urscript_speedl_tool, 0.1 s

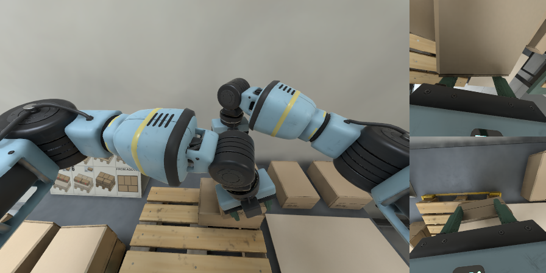R 80 354 389, 0 100 2, 99 -1 14, 70. L 117 368 180, 34 94 5, 93 -35 14, 71. Base. Camera 616, 0 60 80, 100 0 0

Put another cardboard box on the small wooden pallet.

speedl(in_tool([0.000, 0.000, 0.000, 0.00, 0.00, 0.00]), a=5) # right
rq_move(93) # right
speedl(in_tool([0.000, 0.000, 0.000, 0.00, 0.00, 0.00]), a=5) # left
rq_move(93) # left
set_base([-0.047, 0.167, 0.08])
